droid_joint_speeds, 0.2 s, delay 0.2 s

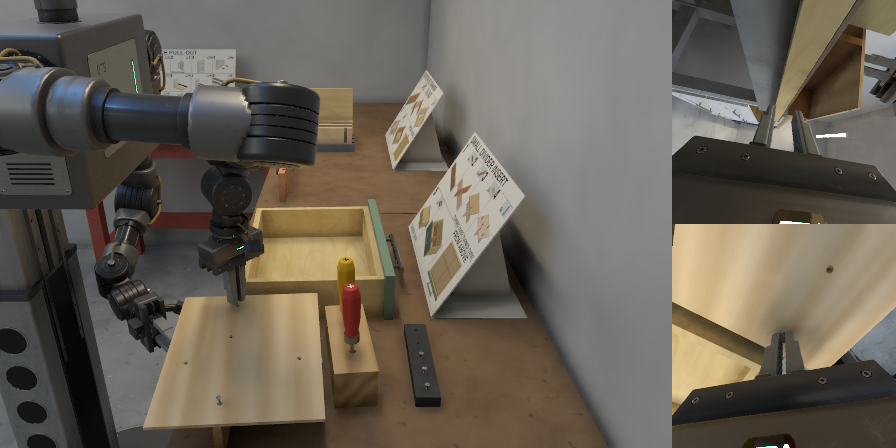R joints 90 11 -115 132 -70 -16 68, 332 -115 912, 0 0 -100, -65 -76 0, 7. L joints -10 14 -86 85 40 20 -85, 197 -97 789, 67 -74 0, 0 0 100, 24. Torso joints 805. Base. Camera 531 -995 1469, -1 91 -42, 100 2 0

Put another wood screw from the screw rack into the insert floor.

[-0.02, -0.02, -0.01, -0.06, 0.00, 0.02, -0.04, 1.00, 0.00, 0.00, 0.00, 0.00, 0.00, 0.00, 0.01, 0.78, 0.000, 0.000, 0.000, 0.00]
